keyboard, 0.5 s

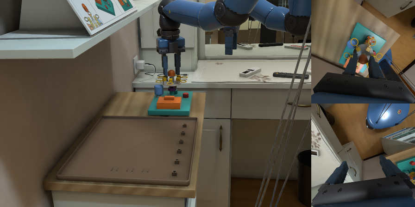R 294 324 1494, 0 100 0, -35 0 -94, 94. L 42 355 1301, 0 100 0, 98 0 19, 34. Base. Camera 481, -2 34 94, 100 5 0

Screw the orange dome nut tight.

L> w1 q3 x5
